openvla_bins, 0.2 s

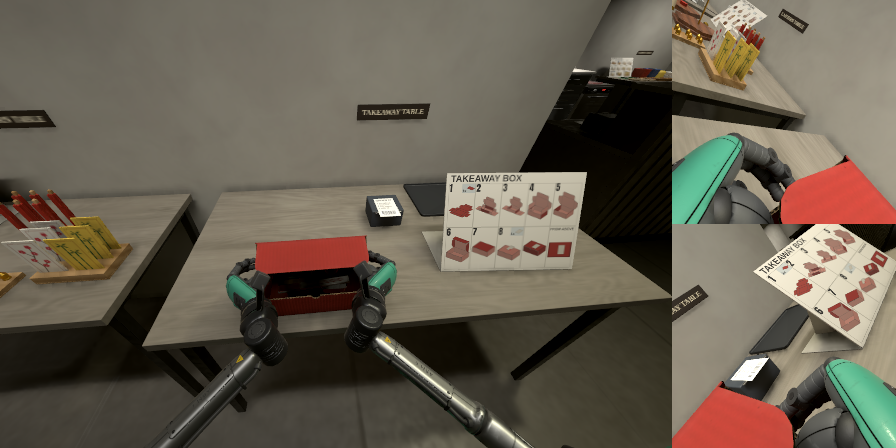R 77 84 610, -34 -33 88, 94 -21 28, 0, tips 13 37 124, 24 49 125, 5 49 125, -10 43 56, -22 42 51. L -188 103 583, 15 -35 93, 99 11 -12, 23, tips 15 -28 124, 24 -66 125, 6 -66 125, -10 -41 64, -22 -40 57. Base. Head -5 35. Camera 1365, 1 -78 -63

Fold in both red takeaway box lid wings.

128 128 128 128 128 128 0 128 128 128 128 128 128 128 128 128 128 128 128 128 128 128 128 134 121 128 128 128 70 128 130 128 128 127 128 128 127 128 128 128 128 128 128 129 128 128 128 128 128
